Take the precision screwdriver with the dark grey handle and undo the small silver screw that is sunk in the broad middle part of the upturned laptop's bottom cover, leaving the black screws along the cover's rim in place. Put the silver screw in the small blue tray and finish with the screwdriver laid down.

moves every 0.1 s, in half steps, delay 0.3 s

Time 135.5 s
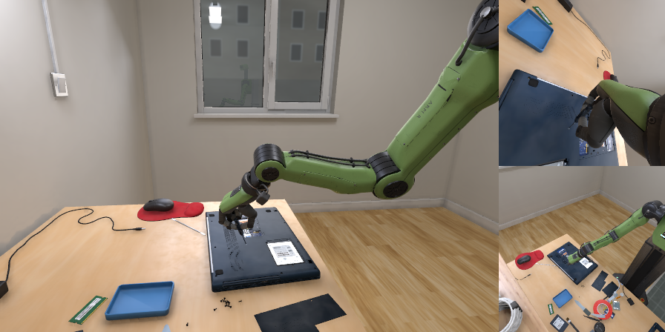C516 R495590409523595522407515534000t516536606i519557607m506546563r490543556e580547399

R511502525493586503500
R514502521496586501500
R517500518500586502500
R520500511505582507500
R524500503509568514500
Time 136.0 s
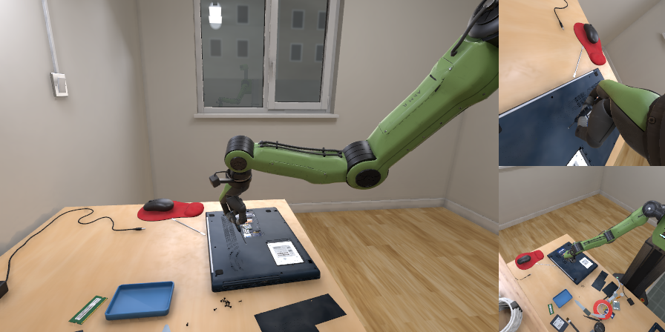C516 R495590415530594486455526585000t517536606i519557607m506546563r490543556e566541398

R523500497511516525500
R520500492513460534500
R513500488516426530500
R507500485517416524500
R503500484520414519500
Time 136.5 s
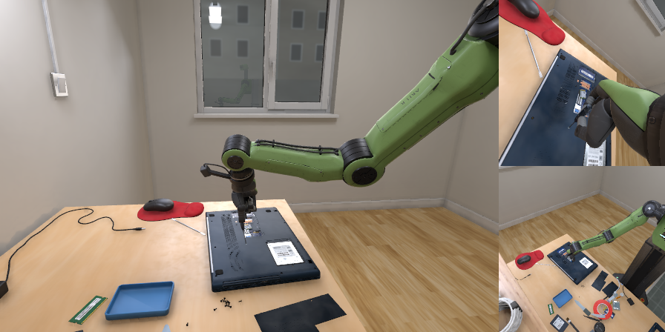C516 R498589416509597478506522597000t518536606i519557607m506546563r490543556e567541399

R502502480523414515500
R503502478528414512500
R503502476531416507500
R502504474536418502500
R498506471540422494500
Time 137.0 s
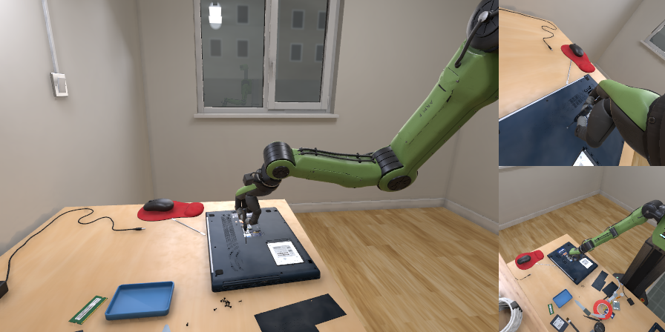C516 R500589414498600494446505584000t518536606i519557607m506546563r490543556e590546407

R488508471541436474500
R477508474534456456500
R467508493508500453500
R464504513486546460500t502518488i504483488
R476502527477574474500t501515492i503486491m500500499r500500499
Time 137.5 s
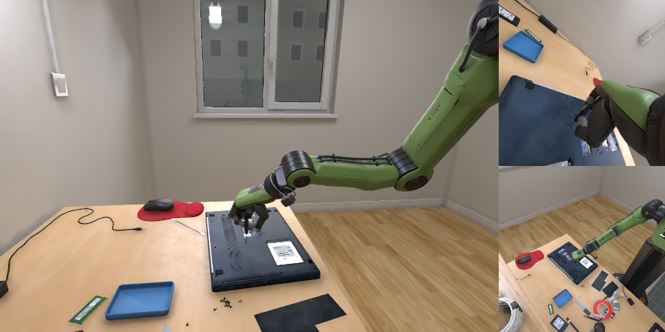C516 R500589409497597524403491524000t518536606i519557607m506546563r490543556e597547407

R487502532478582487500t500510495i502490494
R497500532484584497500
R504500529488586499500t501512493i503488492
R510500527491586502500t501514492i503486491m500500501
R513502525496586501500t502517490i504484490r500500501
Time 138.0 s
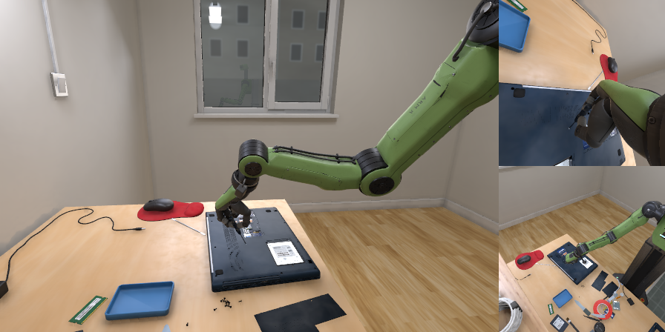C516 R494590411532594508419522555000t517536606i519557607m506546562r490543555e572545398

R516502520500586500500t502519488i504483488
R517500514502582502500t502521487i504481487
R521500505507560514500
R525498497512528527500i504481486
R524498493514480532500
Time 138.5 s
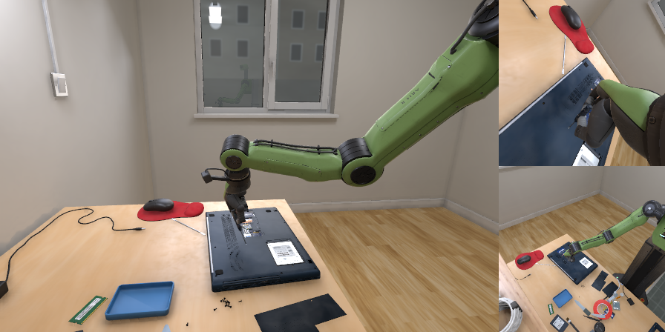C516 R496590416525594478479527594000t517536606i519557607m506546563r490543556e563539398

R517500489514442530500
R507500487517420526500
R503500484520416523500
R502502482523414517500
R505502479526414512500
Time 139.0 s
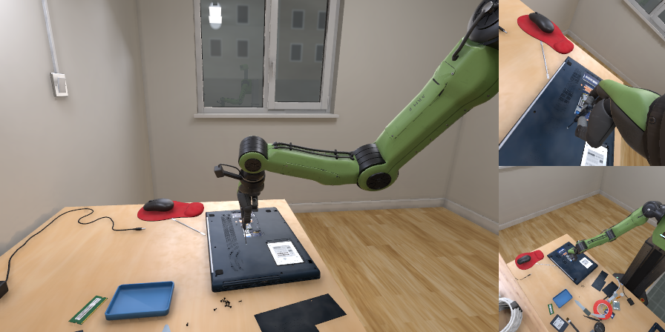C516 R500589416503599484484517597000t517536606i519557607m506546563r490543556e576544402

R503502476531416507500
R502504474534416501500
R498506471538420494500
R496508471540430484500
R480510479530458466500
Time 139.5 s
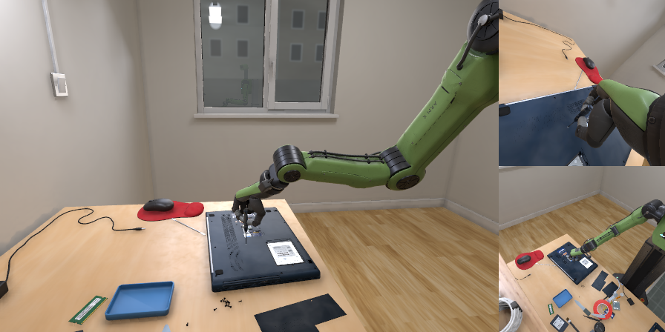C516 R500588412495600504422494562000t517536606i519557607m506546563r490543556e595546409

R467508491515490452500
R464506506493530456500
R471504520480560469500
R485502531479578483500t504518489i503482488
R495500532481584492500t504516490i503484489
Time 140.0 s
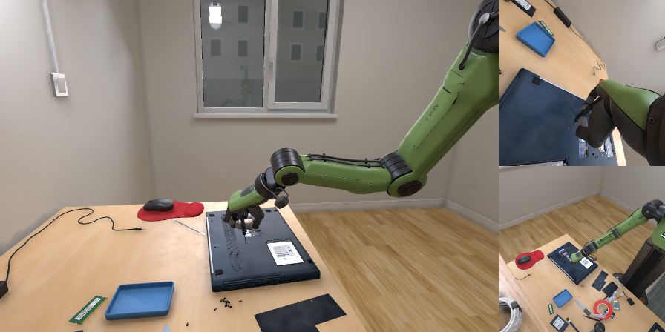C516 R497589408510595528402504521000t516536606i519557607m506546563r490543556e588549402

R503500531486586499500t504518489i503482488
R506502528491586502500t504520487i504481486
R513502525496586501500
R516502520498586502500
R519500514502586502500
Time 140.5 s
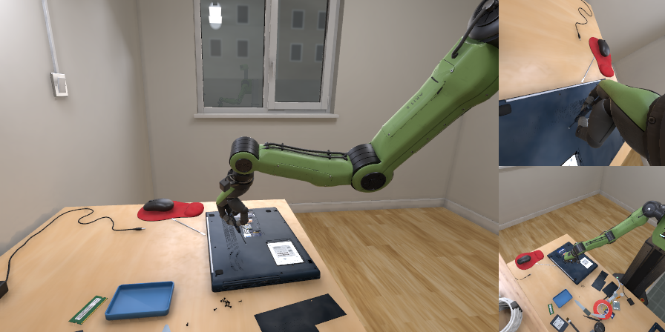C516 R494590413533594496436525573000t516536606i519557607m506546563r490543556e568543398

R521500509507578508500
R522500501510536521500
R522500495513486534500
R521500490515446534500
R513500487516426528500
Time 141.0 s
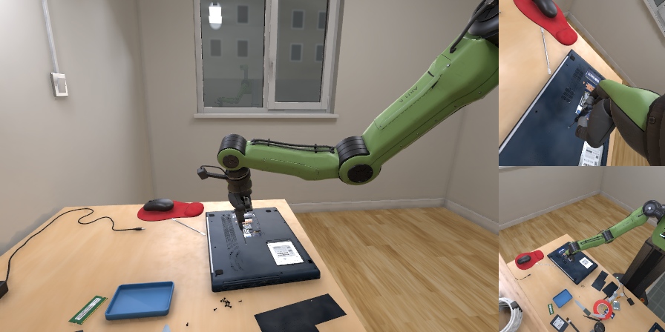C516 R497589416517595475502525597000t516536606i519557607m506546563r490543556e562539398

R505500485518416520500
R502500482523414517500
R502502480526414514500
R503502478528416510500
R503504476532420505500
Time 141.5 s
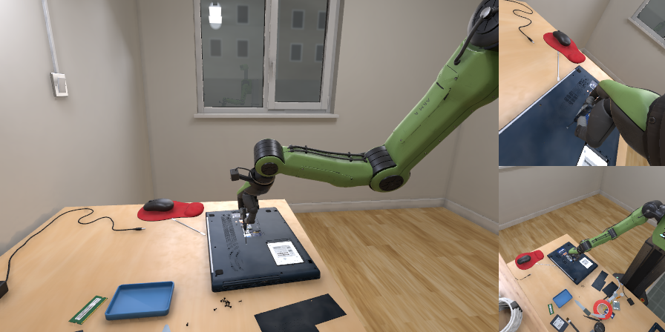C516 R500589415500599489460510591000t517536606i519557607m506546563r490543556e584546405

R501504476533428501500
R500506480529440498500
R502506482525454497500
R502504490515474497500
R501504496506488499500
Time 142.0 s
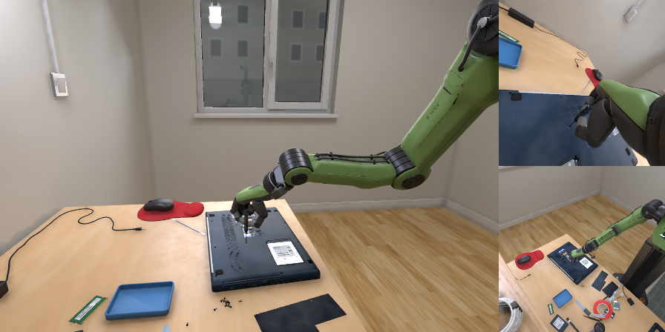C516 R500588411493599512411489544000t517536606i519557607m506546563r490543556e598546409

hold
R500502498
R498502498502498498500
R493504494511490488500
R486506491518486475500
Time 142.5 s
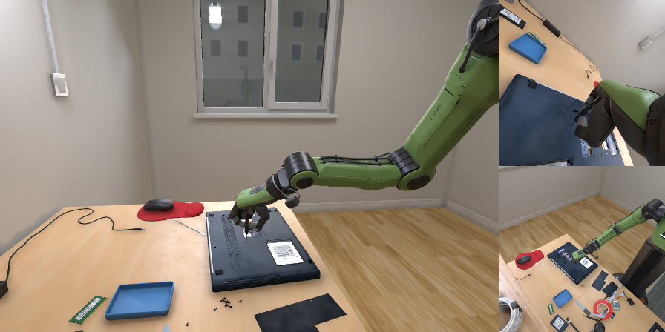C516 R500589409491597522404486523000t517536606i519557607m506546563r490543556e600546409

R475508494510500463500
R468506505497524458500
R472504516485548464500
R480504524480564477500
R490502528480574487500
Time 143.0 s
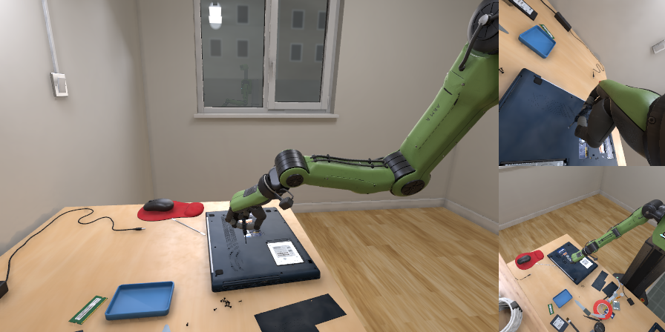C516 R499589408501596528402496518000t517536606i519557607m506546563r490543556e592548403

R498502528485578495500
R504502528488578499500
R509502524491580502500
R512502521496580501500
R514502519498580502500
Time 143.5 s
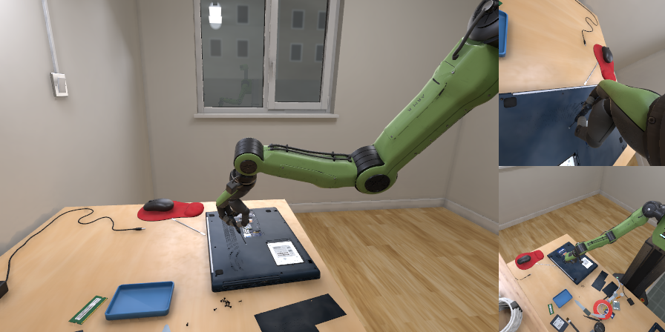C516 R494589412532595501429524566000t517536606i519557607m506546563r490543556e570544398

R515502516500580500500
R516502510504574501500
R518502502509542516500
R524500495514506532500
R528500492515470542500
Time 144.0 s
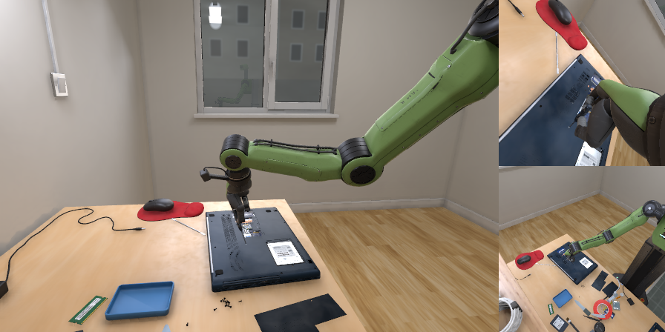C516 R496589416522595476489527596000t517536606i519557607m506546563r490543556e563539398

R525502489517448545500
R519502488516438538500
R510502490514442528500
R506502491512452519500
R504502493509464514500
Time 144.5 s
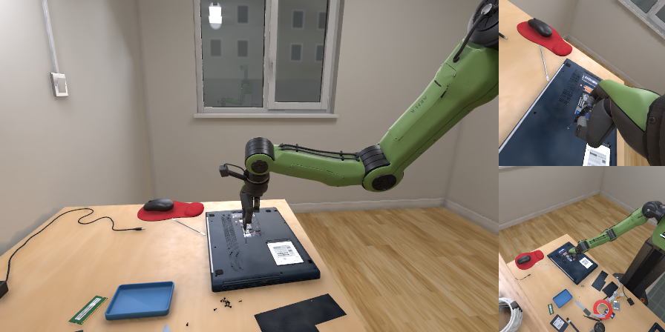C516 R500589415495599484485515598000t517536606i519557607m506546563r490543556e580545403

R501502494507478508500
hold
hold
hold
hold
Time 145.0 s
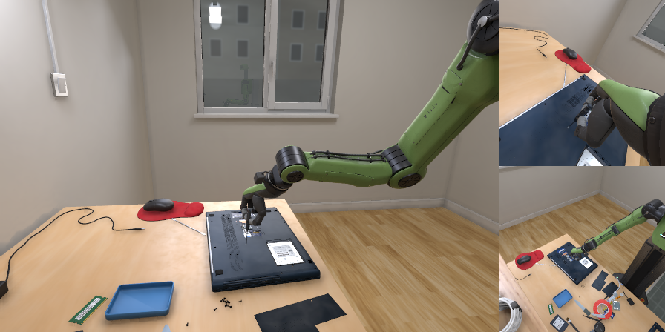C516 R502589414484598490451501587000t517536606i519557607m506546563r490543556e596545410

R500500500500500500500
hold
hold
hold
R500500500500500500500
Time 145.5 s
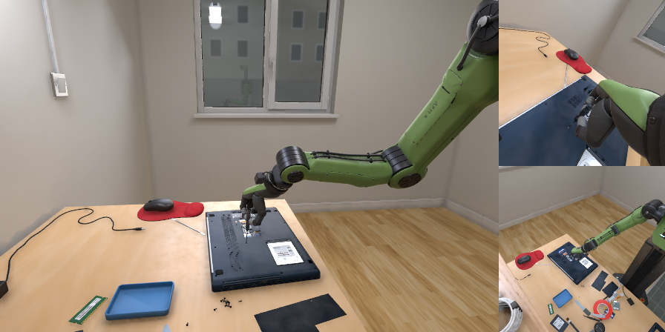C516 R502589414484598490451501587000t517536606i519557607m506546563r490543556e596545410

hold
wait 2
Rt501515491i503486491
Rt500505498i501495498
Rt500499500i500501500
Rt500497500i500502500
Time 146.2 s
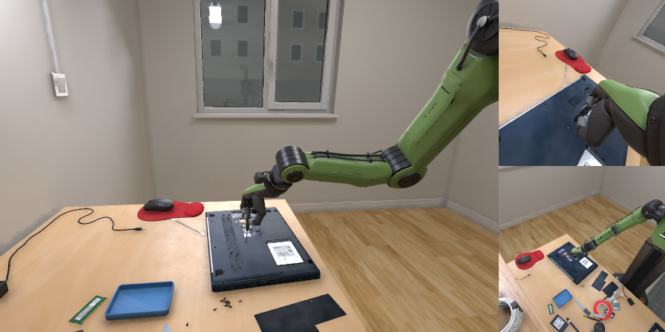C516 R502589414484598490451501587000t517536606i519557607m506546563r490543556e596545410

hold
hold
Ri499502500m500499505r500498504
Ri499502501m500498507r500497506
Rm500498507r500497507
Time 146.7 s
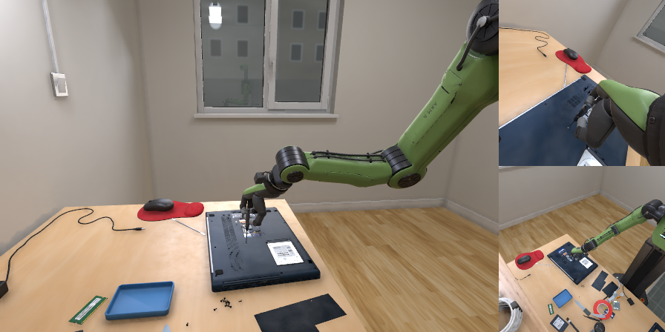C516 R502589414484598490451501587003t517534606i519558607m506546563r490543556e596545410

Rm500499506r500499506
Rm500500505r500500504
Rm500500502
Rm500500502r500500501
Rt500501500i500498500r500500501
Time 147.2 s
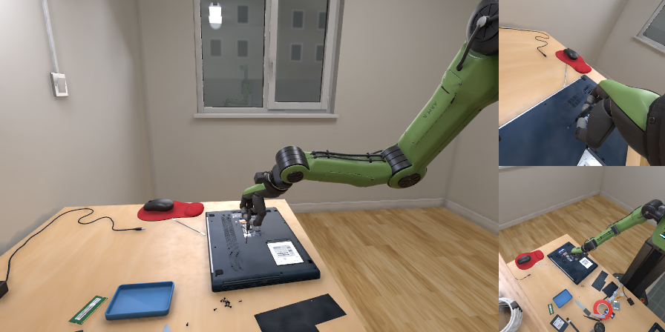C516 R502589414484598490451501587004t517533606i518561608m506543570r490540563e596545410

Rt500505500i500495500
hold
Ri501495500
Rt501504497i501494496m500501500r500500499
Rt502512492i503487491m500500497r500500497
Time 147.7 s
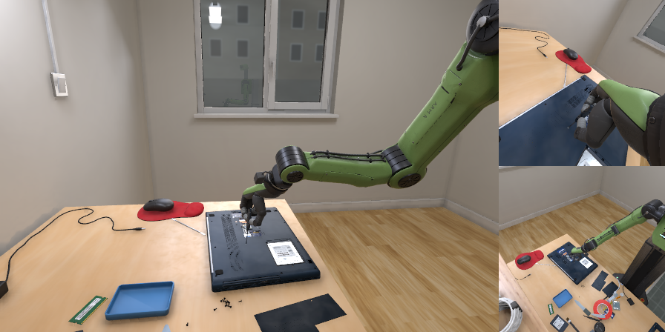C516 R502589414484598490451501587003t517534606i518560608m506543574r490540566e596545410

Rt503520486i504481485
Rm500500497r500500497
Rt503522486i505480486m500500497r500500497
Ri504479485m500500497
Rm500500497r500500497
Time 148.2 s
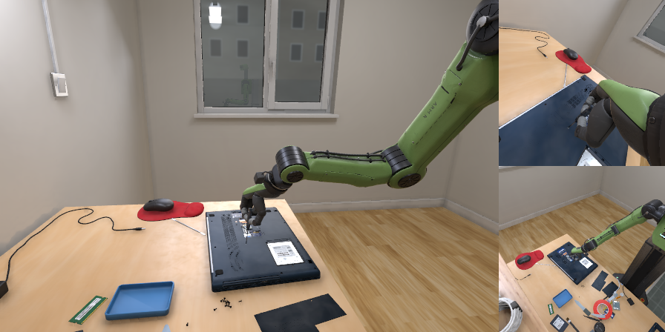C516 R502589414484598490451501587000t517536606i518557608m506543572r490540564e596545410

Rm500500497r500501497
hold
Rm500500497r500501497
hold
R500502500500498500500
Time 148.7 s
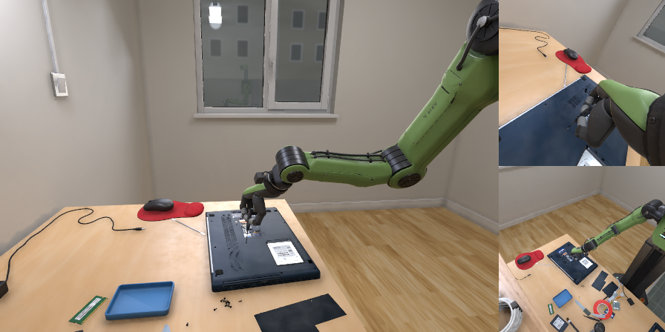C516 R502589414484598490451501587000t517536606i519557608m507543567r490541559e596545410

R500504500500496502500m500501498r500501499
hold
R500506500500498500500
R500506500
hold
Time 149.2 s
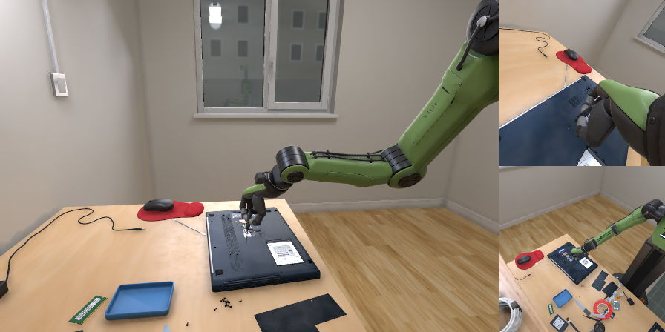C516 R502589414484598490450500587000t517536606i519557608m507543565r490542556e596545410

hold
hold
R500504500
hold
R500504502
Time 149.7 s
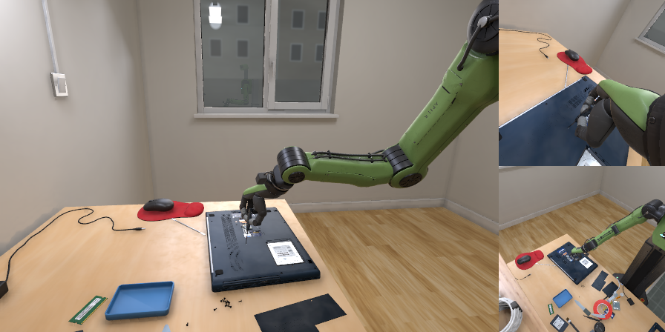C516 R502589414483598490449500586000t517536606i519557608m507544563r490543556e596545410

hold
R502504502
hold
hold
hold
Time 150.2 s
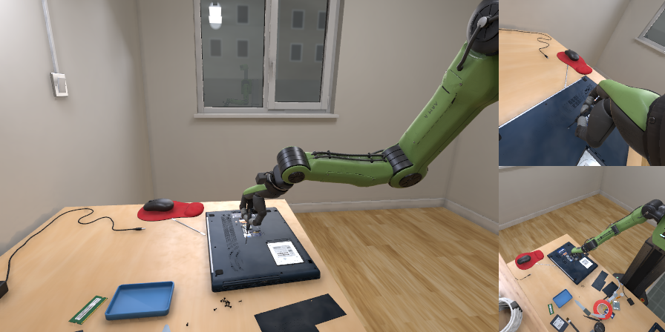C516 R502589414483598490449500586000t517536606i519557608m507544563r490542556e596545410

R500500500
R498496498502498498500
R493494494511476494500
R488494489523454491500
R488496487525450489500
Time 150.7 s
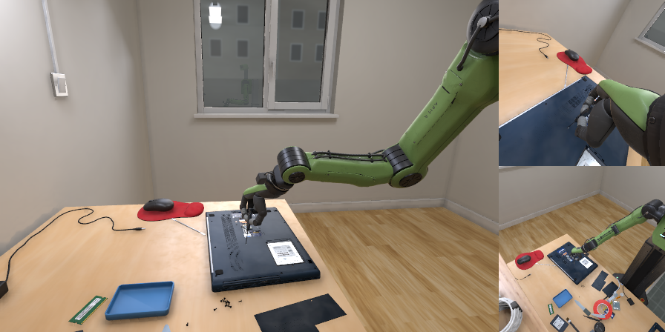C516 R502589414483598491449500586000t517536606i519557608m507544563r490543556e596545410

R490498488521460488500
R493500492514474491500
R495502495508484493500
hold
R500500498500498498500
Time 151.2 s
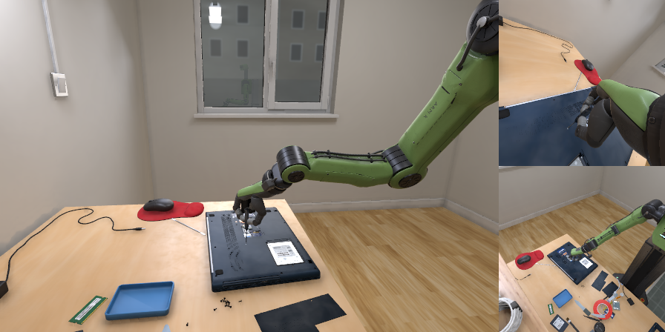C516 R500588413493600502425493566000t517536606i519557608m507544563r490543556e596546410

hold
hold
R498500500
R498502502
R500504502
R500504500
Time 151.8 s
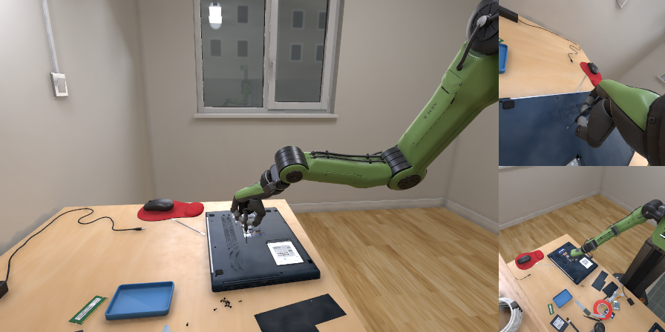C516 R500588412496600505420494560000t517536606i519557608m507544563r490543556e595546409

R500504500500498500500
hold
hold
R503504497508482500500
R505504489518460502500
